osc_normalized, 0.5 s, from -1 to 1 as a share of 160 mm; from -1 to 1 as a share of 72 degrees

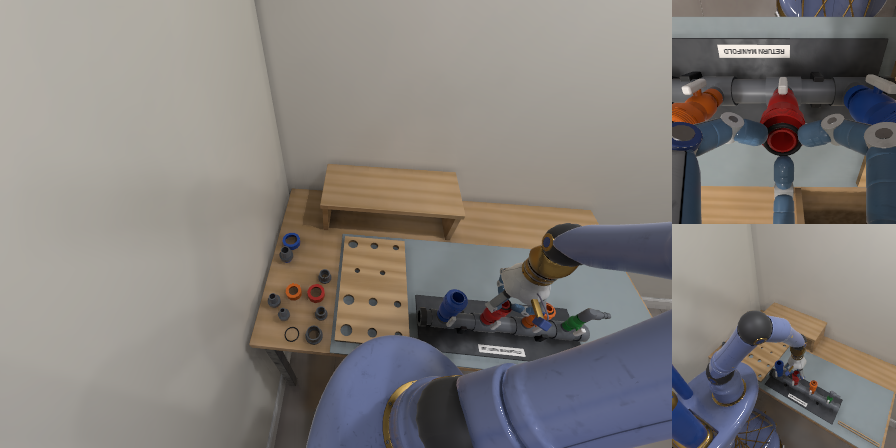R 334 -213 177, 1 -1 -100, 50 86 0, 29, tips 0 -24 132, 19 11 132, -19 11 133. Base. Camera 15 158 843, 61 6 -79, 10 -100 0

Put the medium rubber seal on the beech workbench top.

[-0.002, 0.001, 0.095, 0.000, 0.000, 0.000, 0.80, 0.000, 0.000, 0.000, 0.000, 0.000, 0.000, 0.000, 0.000, 0.000, 0.000, 0.000, 0.000]
